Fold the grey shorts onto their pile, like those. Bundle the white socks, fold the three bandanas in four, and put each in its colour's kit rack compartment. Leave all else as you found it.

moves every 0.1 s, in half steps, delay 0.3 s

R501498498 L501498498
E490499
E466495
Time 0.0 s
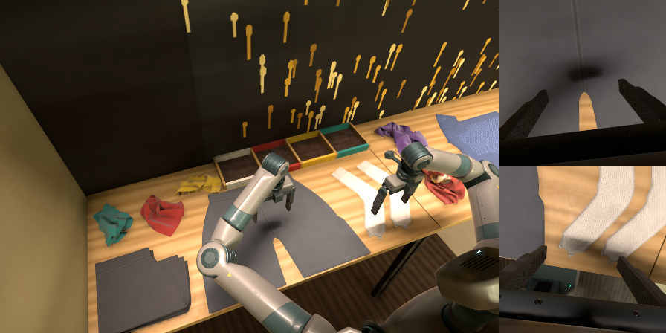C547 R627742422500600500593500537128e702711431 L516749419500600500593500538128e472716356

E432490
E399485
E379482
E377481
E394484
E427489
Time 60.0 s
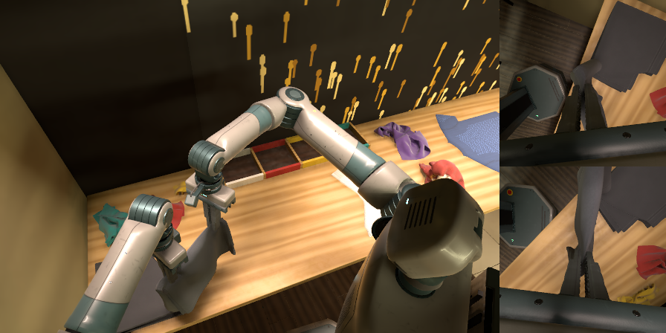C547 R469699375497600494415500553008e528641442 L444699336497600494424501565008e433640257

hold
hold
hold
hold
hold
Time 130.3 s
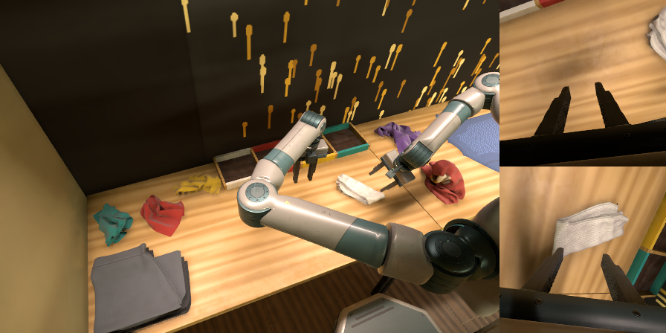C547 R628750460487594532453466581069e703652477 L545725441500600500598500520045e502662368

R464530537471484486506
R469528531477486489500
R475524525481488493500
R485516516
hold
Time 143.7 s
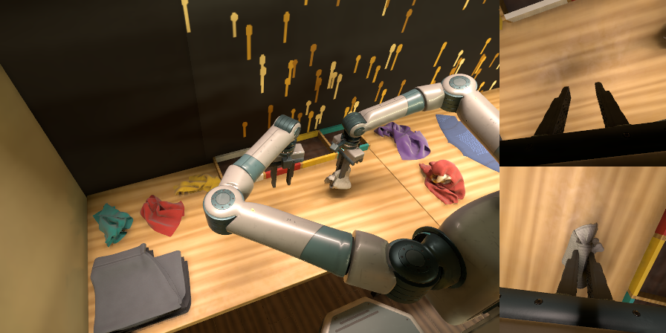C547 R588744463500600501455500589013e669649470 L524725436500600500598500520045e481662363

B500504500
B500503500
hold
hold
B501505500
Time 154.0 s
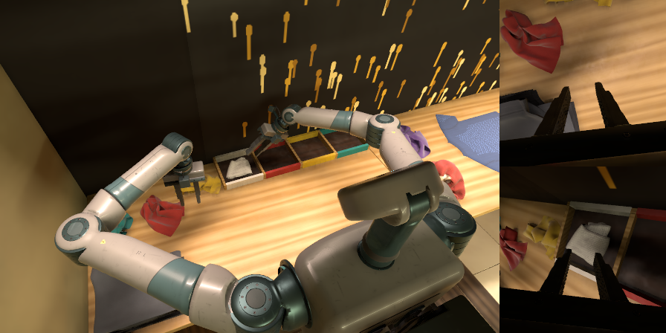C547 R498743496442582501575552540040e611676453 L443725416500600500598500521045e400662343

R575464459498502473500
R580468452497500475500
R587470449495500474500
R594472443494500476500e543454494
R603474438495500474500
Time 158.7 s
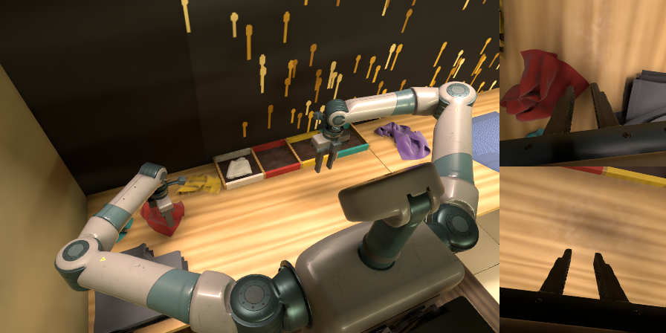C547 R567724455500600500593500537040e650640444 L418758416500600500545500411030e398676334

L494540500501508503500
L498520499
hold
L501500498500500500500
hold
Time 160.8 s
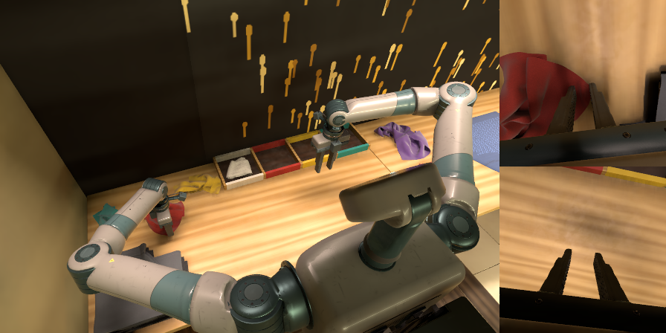C547 R567725455500600500593500537040e650641444 L415774417500600500537500407025e400683336

L498504506
L498504506502500501495
L498504506
L498504506500500500497
L498504506500500500500
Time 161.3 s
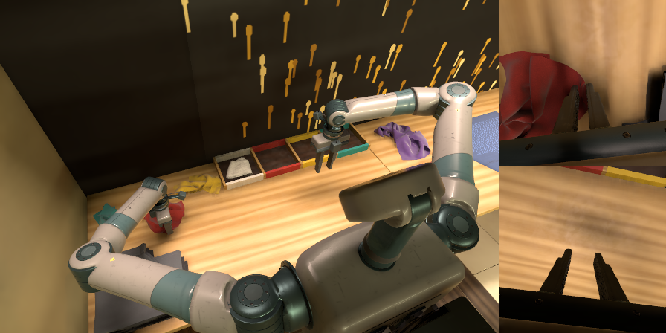C547 R567725455500600500593500537040e650641444 L414774418500600500537500407009e400684337

L500504506500500500495
hold
L499504502
L500504500
hold
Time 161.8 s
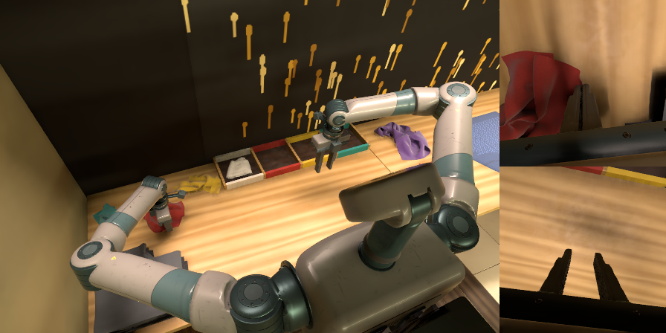C547 R567724455500600500593500537040e650641444 L414774419500600500537500407002e401684338

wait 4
L499486502
L499472508
L497446512
L498424516
L497402518
L499388519
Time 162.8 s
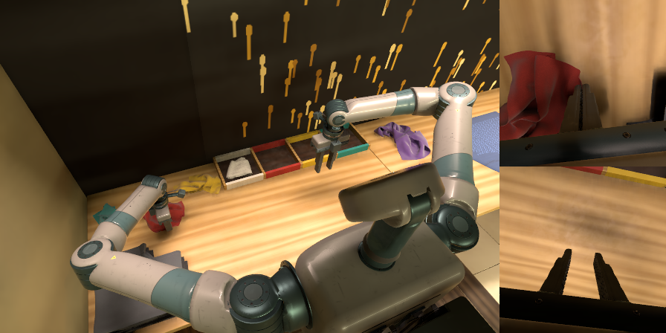C547 R567725455500600500593500537040e650641444 L414773420500600500537500407002e401683338

L499378519
L499376519e501446520
L501376520e503442525
L503378519
L508378518
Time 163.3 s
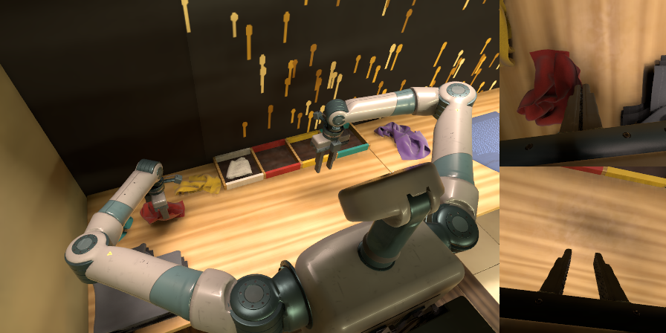C547 R567724455500600500593500537040e650640444 L413756424500600501537501407002e400676340

L510378517
L515380517
L517384516
L523388513
L528390511e515448527
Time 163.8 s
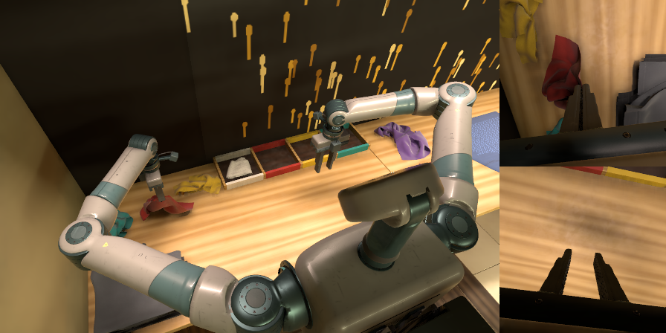C547 R567724455500600500593500537040e650641444 L413732428500600501537501407002e400665343

L539390509
L552386506
L565386505
L577388503e527430535
L584392501e530422533
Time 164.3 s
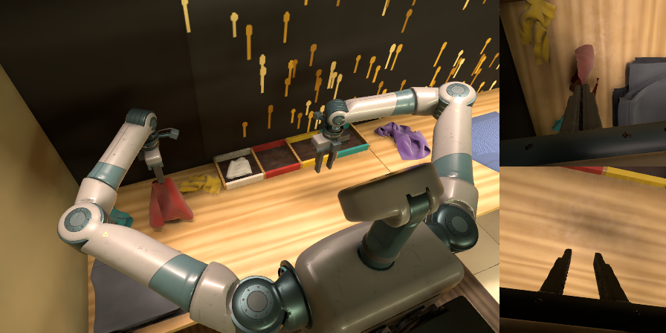C547 R567724455500600500593500537040e650641444 L418710431500600500537500407002e402656348

L591398500e533414530
L596410497e536416529
L598424496e536430529
L600442497e536448534
L600456497e535464538
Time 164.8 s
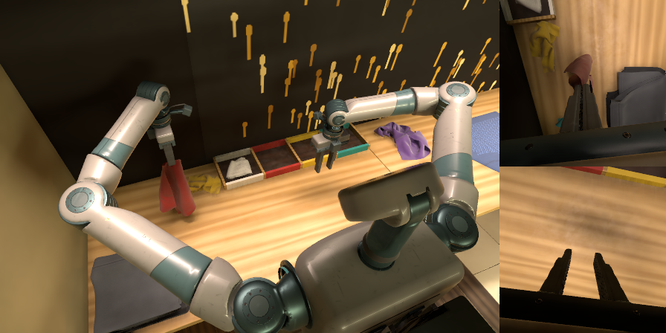C547 R567724455500600500593500537040e650640444 L432689432499600500537501407002e407642353

L604468499e537474543
L610474501e540476546
L616478501e545478550
L618480502e548478552
L615484503e550480552
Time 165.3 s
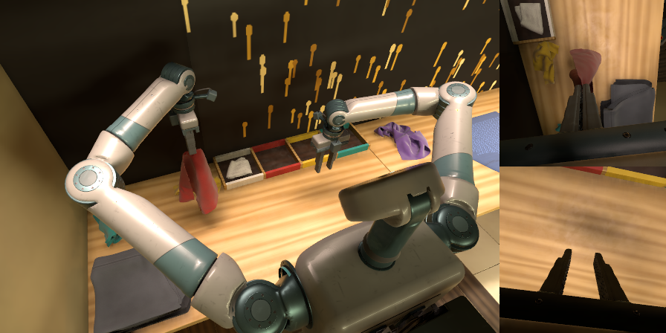C547 R567725455500600500593500537040e650640444 L451677432499600500537501407002e413631359

L609488503e549482550
L592492500
L574494499
L544494498
L522496498
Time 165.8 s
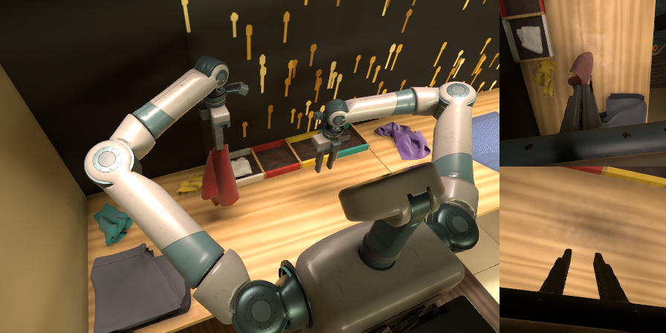C547 R567725455500600500593500537040e650640444 L474674433499600500537500407002e422626368

hold
hold
hold
hold
hold
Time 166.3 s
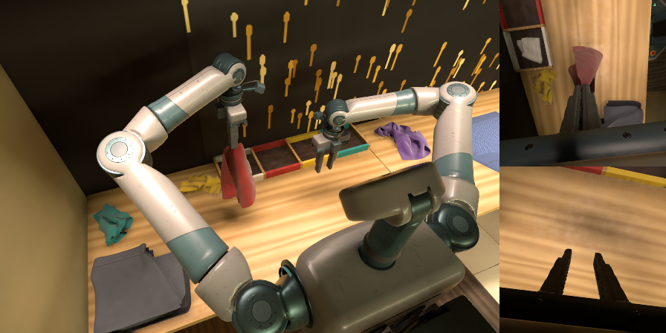C547 R567725455500600500593500537040e650640444 L483673433500600500537500407002e427624372

hold
L496500494
hold
hold
hold
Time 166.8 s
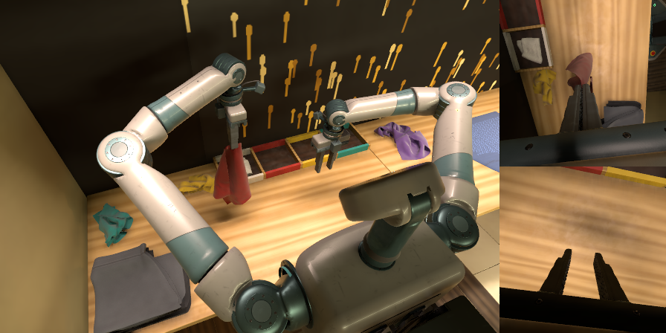C547 R567725455500600500593500537040e650640444 L483673433500600500537500407002e427625372

hold
hold
hold
hold
hold
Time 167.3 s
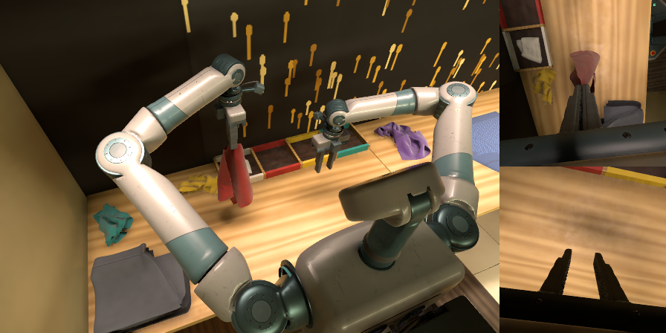C547 R567725455500600500593500537040e650640444 L483673433500600500537500407002e427625372

hold
hold
hold
hold
hold
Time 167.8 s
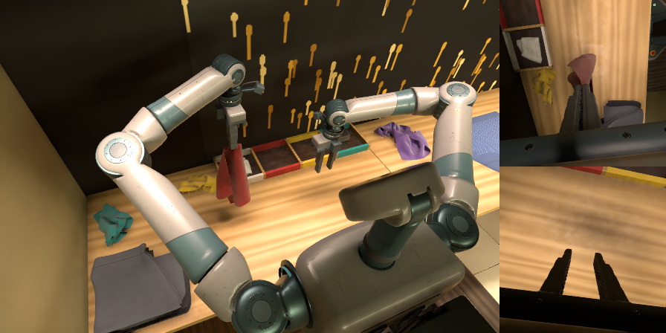C547 R567725455500600500593500537040e650640444 L483673433500600500537500407002e426625372

hold
hold
hold
hold
hold
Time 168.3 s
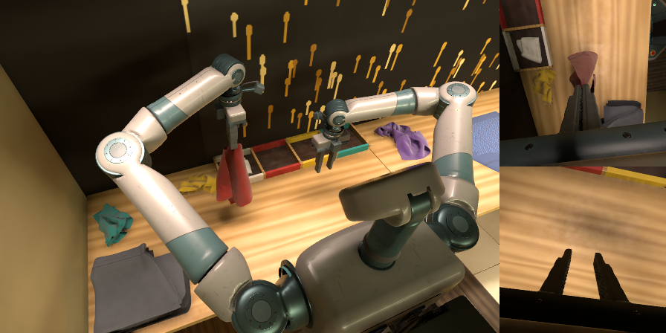C547 R567725455500600500593500537040e650640444 L483673433500600500537500407002e426625372

hold
hold
hold
hold
hold
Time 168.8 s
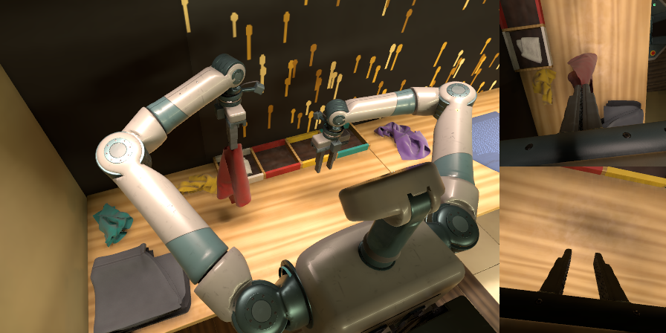C547 R567725455500600500593500537040e650640444 L483673433500600500537500407002e426625372

hold
hold
hold
hold
hold
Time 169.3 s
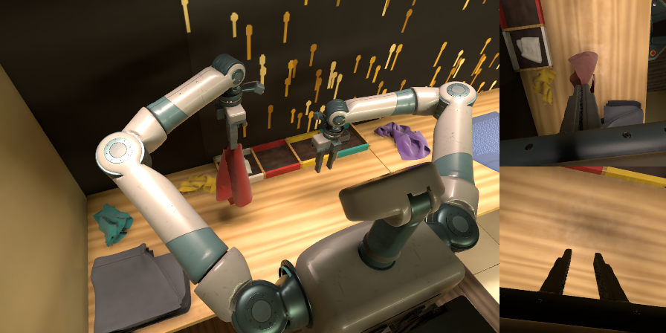C547 R567725455500600500593500537040e650640444 L483673433500600500537500407002e426625372

hold
hold
hold
hold
hold
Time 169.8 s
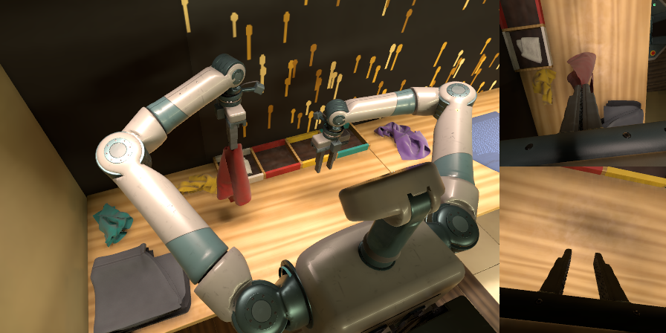C547 R567725455500600500593500537040e650640444 L483673433500600500537500407002e426625372

hold
hold
hold
hold
hold
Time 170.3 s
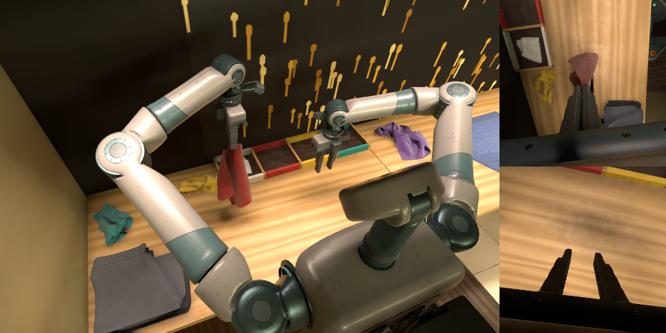C547 R567725455500600500593500537040e650640444 L483673433500600500537500407002e426625372

hold
hold
hold
hold
hold
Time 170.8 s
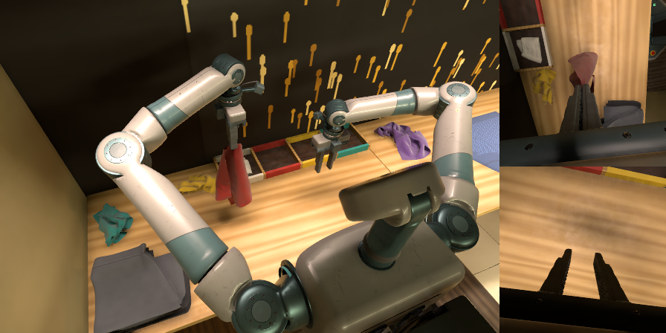C547 R567725455500600500593500537040e650640444 L483673433500600500537500407002e426625372

hold
hold
hold
hold
hold
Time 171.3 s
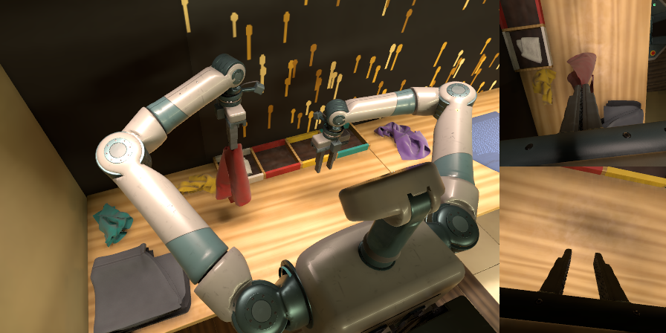C547 R567725455500600500593500537040e650640444 L483673433500600500537500407002e426625372

hold
hold
hold
hold
hold
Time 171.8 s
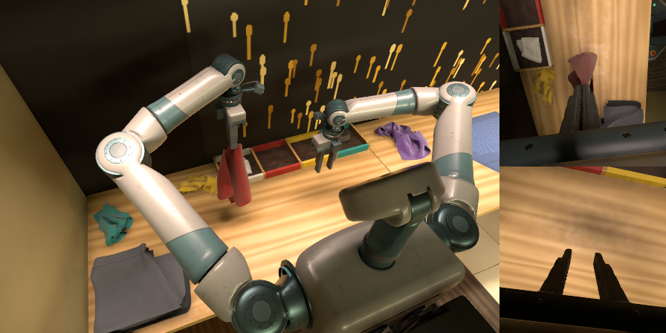C547 R567725455500600500593500537040e650640444 L483673433500600500537500407002e426625372

hold
R497496497499504502500 L501498498500506500500
R493494495497510503500 L503498497500512500500
R488494493493516506500 L503498497500520500500
R483492493490520509500 L505498498500528500500
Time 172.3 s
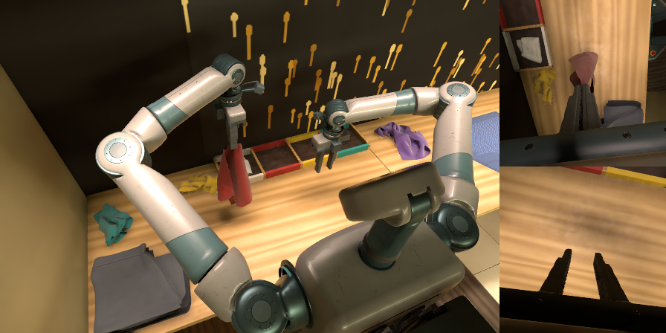C547 R567725455500600500593500537040e650640444 L483673433500600500537500407002e426625372

R480492492487526512500 L505498498500534500500
R475490492484530513500 L507498499500540500500e505506509
R474490490483532515500 L507498499500542500500e506494502
R474490490483532515500 L507498499500544500500e507484499
R472490489483532515500 L507498499500544500500
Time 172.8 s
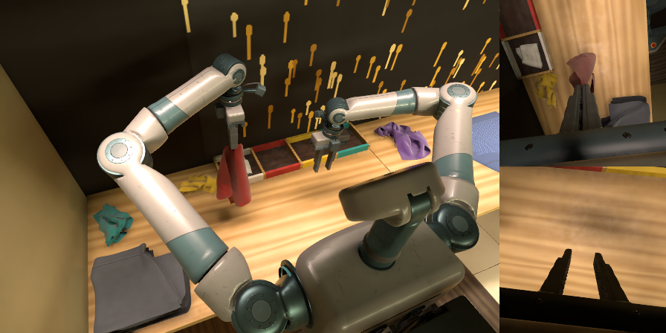C547 R565724454495600496596506527040e651641444 L483673433500600500524500403002e427626373

R472490489483532515500 L507498499500544500500
R470490488483532515500 L507500499501544498500
R471490486483532515500 L506500500501544498500e505506509
R471492486483532515500 L507498499500544500500
R471492486483532515500 L507496499502544501500
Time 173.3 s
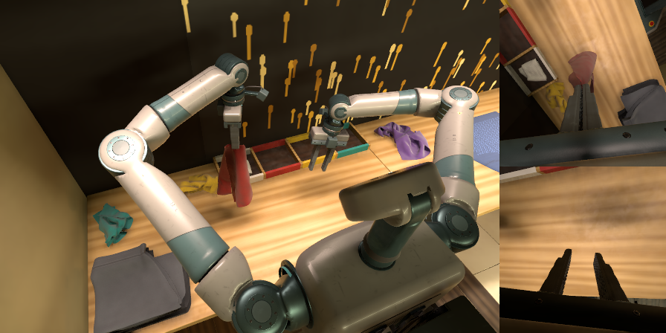C547 R560722452484598487598517504040e653644444 L485673433500600500494500400002e428624373

R471492486483534515500 L508496497502544501500
R470490488483534517500 L505498498500544500500
R469492485483532515500e515512495 L505500498500544500500e505498504
R469492485483532515500 L504500500500544500500e508488501
R467492485481530514500 L506500500500544500500
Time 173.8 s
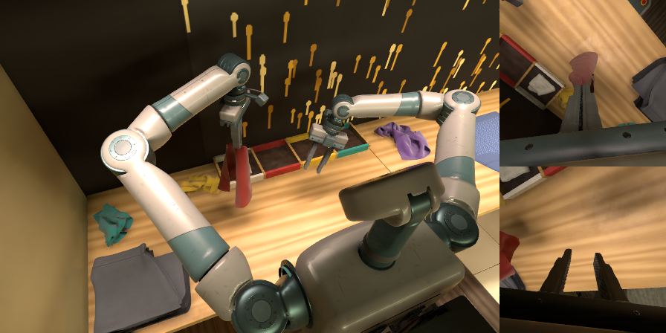C547 R554721450471594481595526480040e656647443 L486673434500600500465500406002e429625374

R467492485479528515500 L507498499500544500500
R467494485474524516500 L507498499500544500500e505504509
R467494487472522517500 L504498500500544500500
R465494484468520515500 L504498500500544500500
R464494481467520517500 L504498500501544498500
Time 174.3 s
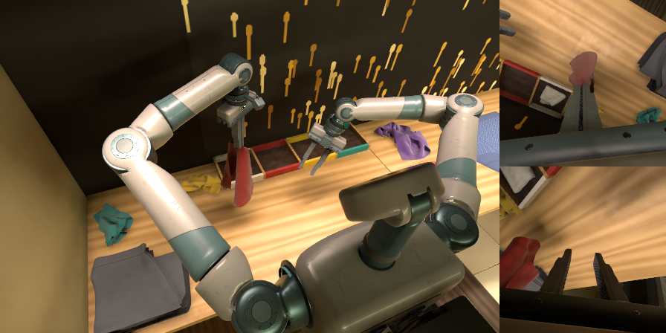C547 R547720448456587477584531455040e659650442 L488673434500600500437500423002e430624375

R465494480468520515500 L504498500501544498500
R463494479467520517500 L504498500500542500500e505508509
R463492481468520515500 L504498500500544500500e507494503
R465494480465520516500 L505498498500544500500e507484499
R465494480468520515500 L503498497500544500500
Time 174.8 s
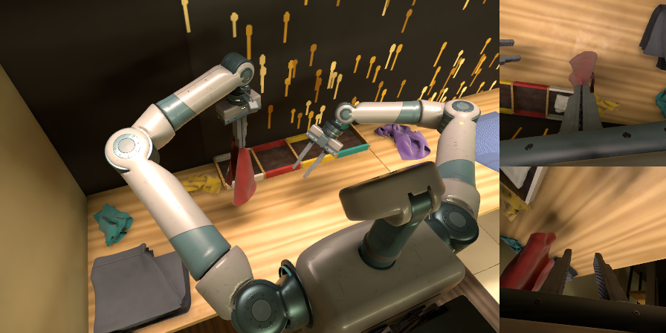C547 R541719445444576467575528440040e660655442 L489673435500600500418500442002e430626376

R465496480467520517500 L503498497502544501500
R463496479468520515500 L503498499502544501500
R461496480468520515500 L504498500500544500500e505510509
R461494480468520515500 L504498500500544500500
R461494478468518515500 L503498497500542500500
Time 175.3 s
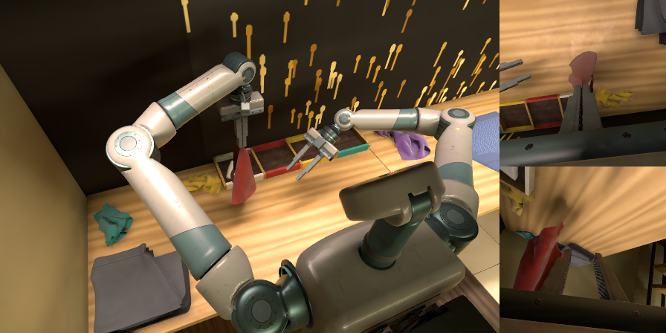C547 R535718442432562460563520425040e660663442 L490673435500600500405500469002e431624376

R463496479468518515500 L503498497500540500500
R465496480471516514500 L503498497500538500500
R470498484476514512500 L503498499500532500500
R477496487481510510500e498544495 L503500499500524500500
R487496490489508506500e498536495 L501500498500514500500
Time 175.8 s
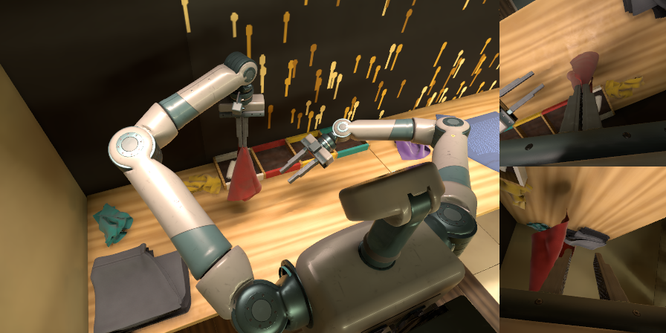C547 R527717438422545458551508414040e660672442 L490673435500600500400500498002e431626377

Re500526496 L499500497500508500500
hold
hold
hold
hold
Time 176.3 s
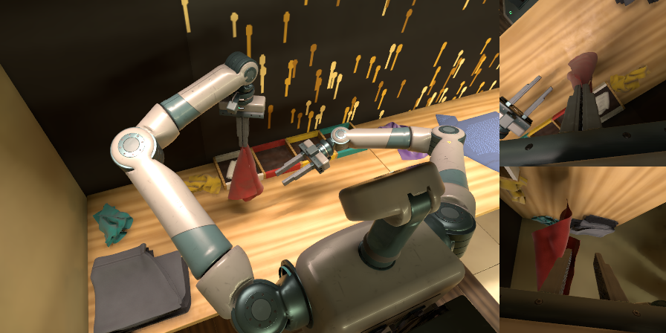C547 R523717436416535459544500410040e660679440 L491673435500600500401500514002e432627378

hold
R497500497
hold
hold
hold
hold
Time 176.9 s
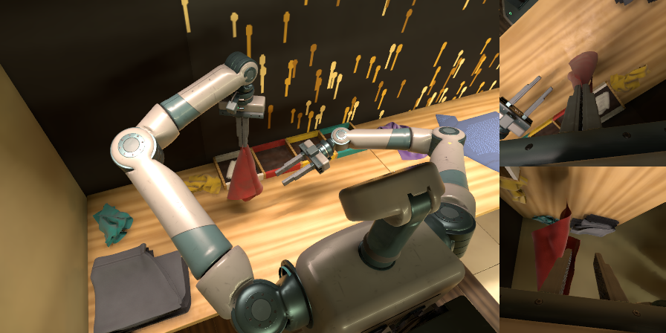C547 R523717436416535459544500410040e660680440 L491673435500600500401500514002e432627378

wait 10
R491500494500498500500
R482504491
R469508485
R460510482500496500500
R450512480
R444514478500496500500
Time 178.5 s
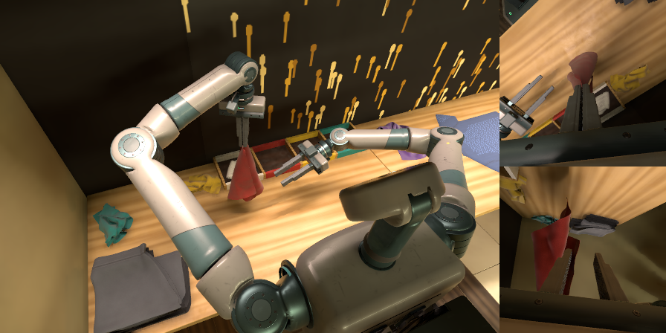C547 R521718435416535458545500410040e659680441 L491673435500600500401500514002e432627378

R441516476500496500500
R441516474500496500492e440512521
R442514472500496500500e441510519
R443514471e443506518
R445514471
